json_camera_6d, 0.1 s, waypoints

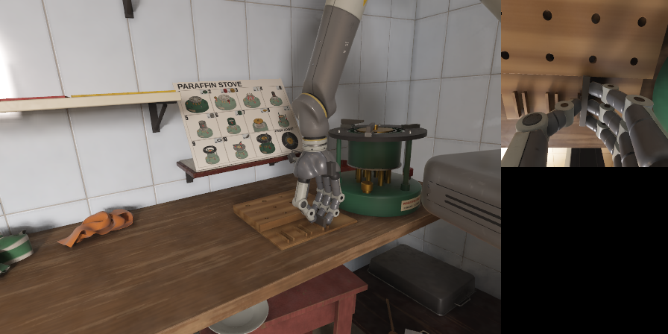R 176 122 738, 9 96 27, 87 -21 44, 5, tips 0 -16 176, 30 13 178, 0 12 178, -30 12 178. Base. Camera 355, -6 -97 -25
{"arm": {"position": [0.176, 0.122, 0.738], "rotation": [-0.476, -0.200, 0.856, 0.875, -0.206, 0.438], "gripper": 0.005, "thumb": [0.000, -0.016, 0.176], "index": [0.030, 0.013, 0.178], "middle": [0.000, 0.012, 0.178], "ring": [-0.030, 0.012, 0.178]}, "base": [0.000, 0.000, 0.000]}

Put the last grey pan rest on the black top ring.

{"arm": {"position": [0.175, 0.109, 0.732], "rotation": [-0.476, -0.195, 0.857, 0.874, -0.211, 0.438], "gripper": 0.000, "thumb": [0.000, -0.004, 0.171], "index": [0.030, 0.006, 0.175], "middle": [0.000, 0.005, 0.175], "ring": [-0.030, 0.003, 0.175]}, "base": [0.000, 0.000, 0.000]}
